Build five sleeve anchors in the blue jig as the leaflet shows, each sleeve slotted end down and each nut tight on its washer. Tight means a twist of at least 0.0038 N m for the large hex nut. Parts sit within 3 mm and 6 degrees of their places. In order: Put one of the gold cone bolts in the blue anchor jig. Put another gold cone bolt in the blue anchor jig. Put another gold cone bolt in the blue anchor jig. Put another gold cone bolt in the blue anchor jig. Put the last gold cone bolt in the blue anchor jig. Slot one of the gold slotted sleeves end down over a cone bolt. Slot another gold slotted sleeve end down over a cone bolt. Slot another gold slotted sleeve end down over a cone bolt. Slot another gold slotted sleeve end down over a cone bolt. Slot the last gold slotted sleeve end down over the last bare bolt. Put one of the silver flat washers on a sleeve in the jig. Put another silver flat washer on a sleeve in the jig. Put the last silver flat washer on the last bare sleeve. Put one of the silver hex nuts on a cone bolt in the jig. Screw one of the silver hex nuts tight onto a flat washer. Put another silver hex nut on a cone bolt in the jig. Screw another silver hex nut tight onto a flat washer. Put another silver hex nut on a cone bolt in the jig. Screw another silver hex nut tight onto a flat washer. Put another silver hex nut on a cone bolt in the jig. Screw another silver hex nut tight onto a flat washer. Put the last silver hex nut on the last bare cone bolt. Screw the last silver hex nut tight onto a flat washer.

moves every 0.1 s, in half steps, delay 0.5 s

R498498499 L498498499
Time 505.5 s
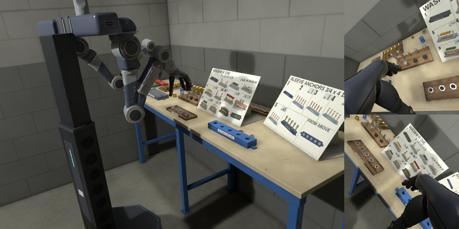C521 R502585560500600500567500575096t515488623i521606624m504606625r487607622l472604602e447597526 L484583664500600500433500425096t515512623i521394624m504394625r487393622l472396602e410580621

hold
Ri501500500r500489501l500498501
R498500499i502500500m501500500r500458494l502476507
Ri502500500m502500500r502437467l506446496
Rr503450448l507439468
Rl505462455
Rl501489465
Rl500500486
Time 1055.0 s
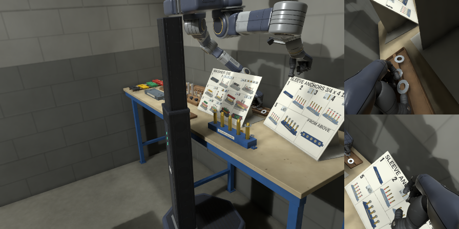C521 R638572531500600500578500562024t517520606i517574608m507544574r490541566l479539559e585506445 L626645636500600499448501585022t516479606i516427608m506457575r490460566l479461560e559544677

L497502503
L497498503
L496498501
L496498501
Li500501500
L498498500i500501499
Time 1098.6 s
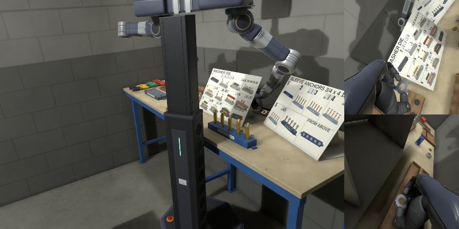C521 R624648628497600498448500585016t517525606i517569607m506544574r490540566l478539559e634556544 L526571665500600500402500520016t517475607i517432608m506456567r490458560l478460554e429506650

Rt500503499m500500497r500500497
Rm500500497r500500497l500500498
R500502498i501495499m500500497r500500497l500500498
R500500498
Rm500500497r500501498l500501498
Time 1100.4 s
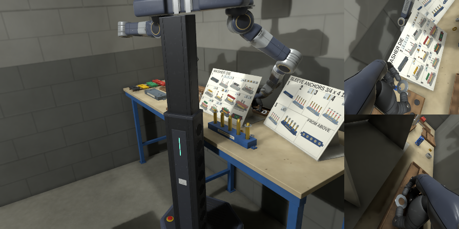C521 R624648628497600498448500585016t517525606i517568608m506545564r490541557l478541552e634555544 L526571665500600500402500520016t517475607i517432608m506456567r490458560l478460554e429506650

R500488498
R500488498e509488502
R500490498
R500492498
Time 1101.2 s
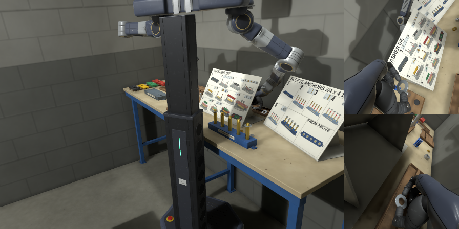C521 R625644628497600498448500585016t517525606i517568608m506545564r490541557l478541552e636553543 L526571665500600500402500520016t517475607i517432608m506456567r490458560l478460554e429506650

hold
R501496498
R502492500
R504486501500502500500
R504480501500504498500
R507474503501504498500
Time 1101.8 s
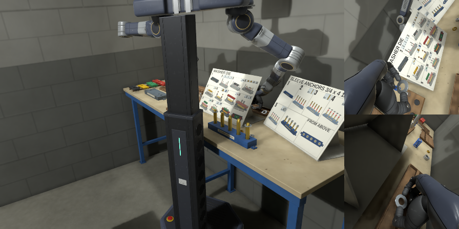C521 R624644628497600498448500585016t517525606i517568608m506545564r490541557l478541552e636552543 L526571665500600500402500520016t517475607i517432608m506456567r490458560l478460554e429506650

R509472504501506498500
R509470502
R507470503502504500500
R509470504502506500500e514478499
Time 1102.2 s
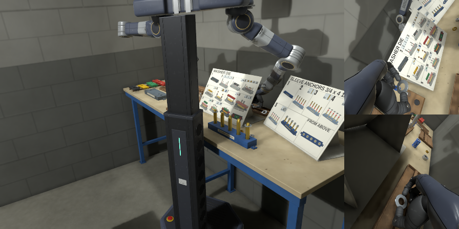C521 R625642628497600498448500586016t517525606i517568608m506545564r490541557l478541552e637551543 L526571665500600500402500520016t517475607i517432608m506456567r490458560l478460554e429506650

R509472504
R507470503501504498500
R505468503
R504466501
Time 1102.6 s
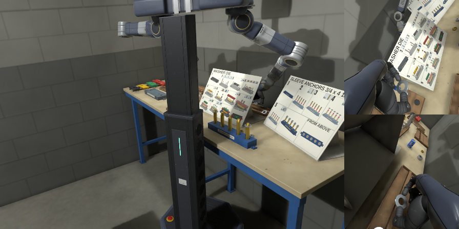C521 R627635629499600499451500587016t517525606i517568608m506545564r490541557l478541552e640548541 L526571665500600500402500520016t517475607i517432608m506456567r490458560l478460554e429506650

R502466500500502500500
R500466500
R500464500e512474499
R500462500
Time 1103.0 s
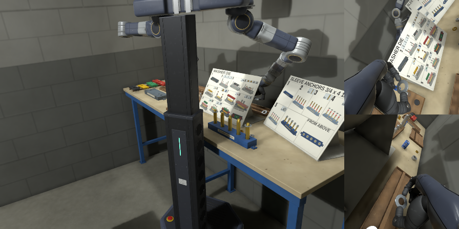C521 R629629631500600500455500589016t517525606i517568608m506545564r490541557l478541552e642543540 L526571665500600500402500520016t517475607i517432608m506456567r490458560l478460554e429506650

R500464498
R500464498
R499464496
R499466494
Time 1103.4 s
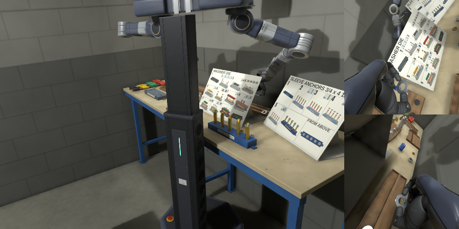C521 R630622631500600500456500590016t517525606i517568608m506545564r490541557l478541552e645538539 L526571665500600500402500520016t517475607i517432608m506456567r490458560l478460554e429506650

R499468494e507476496
R499480494
R497492497
hold
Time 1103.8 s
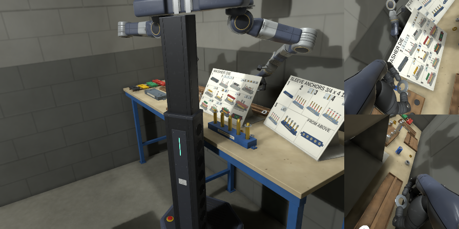C521 R630613631500600500455500589016t517525606i517568608m506545564r490541557l478541552e647533538 L526571665500600500402500520016t517475607i517432608m506456567r490458560l478460554e429507650

hold
R499484496
R498470492
R498464490
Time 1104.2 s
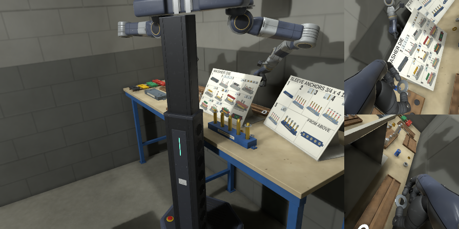C521 R630608630500600500455500590016t517525606i517568608m506545564r490541557l478541552e648528536 L526571665500600500402500520016t517475607i517432608m506456567r490458560l478460554e429506650

R495464489
R495466489e504474493
R496466491
R496466491
R496466491500502500500
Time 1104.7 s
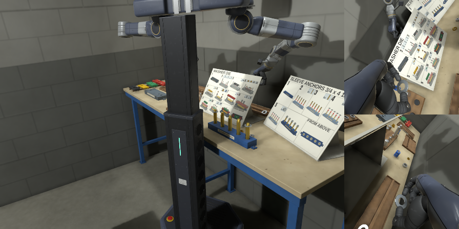C521 R630605630500600500455500589016t517525606i517568608m506545564r490541557l478541552e648526535 L526571665500600500402500520016t517475607i517432608m506456567r490458560l478460554e429507650

R493466489500504500500
R493466487500506500500
R492466485500506500500e501470487
R493466487500506500500
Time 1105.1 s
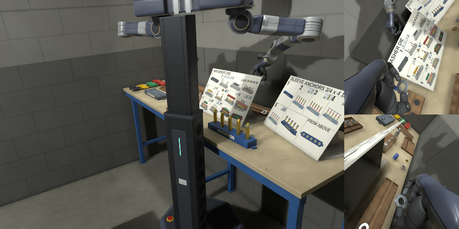C521 R629597628500600500455500590016t517525606i517568608m506545564r490541557l478541552e649521533 L526571665500600500402500520016t517475607i517432608m506456567r490458560l478460554e429506650

R493466487
R495466487500504500500
R495468487498506500500
R493468487500506502500e497470488
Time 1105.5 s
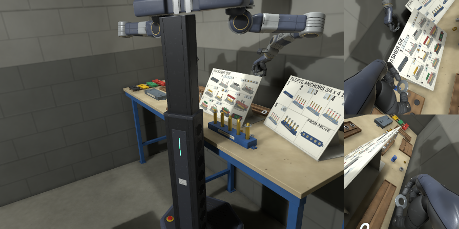C521 R628589626500600500459500591016t517525606i517568608m506545564r490541557l478541552e649514529 L526571665500600500402500520016t517475607i517432608m506456567r490458560l478460554e429507650

R493466487500506502500
R493468487500506500500
R493472489500504500500
R496474491500504500500
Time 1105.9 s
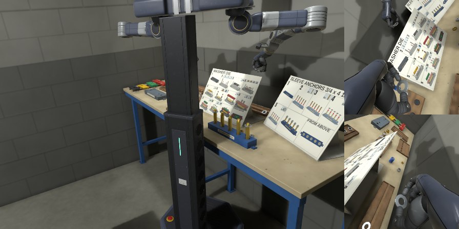C521 R627583623500600500461500592016t517525606i517568608m506545564r490541557l478541552e649510526 L526571665500600500402500520016t517475607i517432608m506456567r490458560l478460554e429507650

R496482493
R497488495
hold
hold
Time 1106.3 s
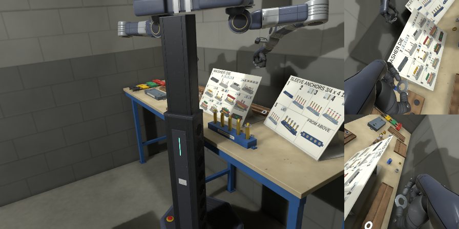C521 R625575621500600500466500594016t517525606i517568608m506545564r490541557l478541552e648503523 L526571665500600500402500520016t517475607i517432608m506456567r490458560l478460554e429506650

hold
B497499497
B489498489
B478496477
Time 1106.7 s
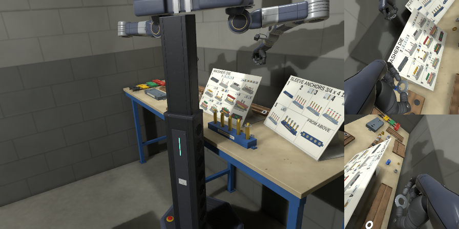C521 R625571620500600500468500595016t517525606i517568608m506545564r490541557l478541552e647501521 L526571665500600500402500520016t517475607i517432608m506456567r490458560l478460554e429506650

B466494465
R496494484 B456492455
R497494486502502500500 B448492447
R498498492 B442491440
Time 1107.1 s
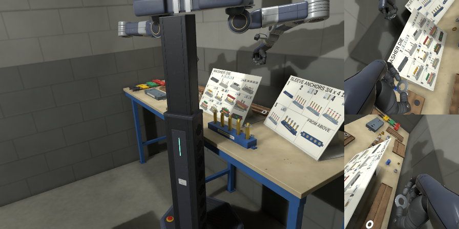C521 R625571619500600500468500595016t517525606i517568608m506545564r490541557l478541552e647501520 L527572665500600499402500521016t517475607i517432608m506456567r490458560l478460554e429506650

B439491436
B438491436
B439491437
Rt499502500i501495498r500501500 B442491440
